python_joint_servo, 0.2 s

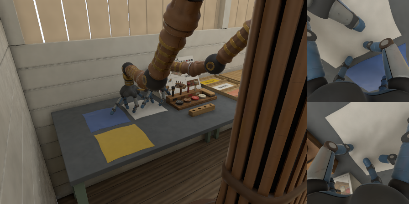R joints -15 34 -2 53 1 -86 1, 751 -45 19, 1 1 -100, 96 27 1, 49, tips 0 -31 179, 146 0 158, 0 37 180, -146 0 157. L joints -7 31 0 57 0 -87 16, 761 158 19, 1 0 -100, -99 -16 -1, 52, tips 0 34 179, 145 0 159, 0 -38 179, -146 0 157. Torso joints 544. Base. Camera -375 646 640, 78 -46 -42, -51 -86 -1
right.servo_j([-0.264, 0.589, -0.039, 0.920, 0.024, -1.494, 0.026])
right.gripper.move(0.049)
right.move_thumb(0.000, -0.031, 0.179)
right.move_index(0.146, 0.000, 0.158)
right.move_middle(0.000, 0.037, 0.180)
right.move_ring(-0.146, 0.000, 0.157)
left.servo_j([-0.121, 0.548, -0.003, 0.987, -0.001, -1.525, 0.287])
left.gripper.move(0.052)
left.move_thumb(0.000, 0.034, 0.179)
left.move_index(0.145, 0.000, 0.159)
left.move_middle(0.000, -0.038, 0.179)
left.move_ring(-0.146, 0.000, 0.157)
torso.move(0.544)
base.move(0.000, 0.000, 0.000)

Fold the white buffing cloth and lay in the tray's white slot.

right.servo_j([-0.264, 0.581, -0.039, 0.927, 0.023, -1.504, 0.027])
right.gripper.move(0.032)
right.move_thumb(0.000, -0.026, 0.179)
right.move_index(0.147, 0.000, 0.157)
right.move_middle(0.000, 0.036, 0.179)
right.move_ring(-0.146, 0.000, 0.158)
left.servo_j([-0.124, 0.538, -0.003, 0.995, -0.001, -1.527, 0.289])
left.gripper.move(0.047)
left.move_thumb(0.000, 0.031, 0.179)
left.move_index(0.146, 0.000, 0.158)
left.move_middle(0.000, -0.034, 0.178)
left.move_ring(-0.146, 0.000, 0.158)
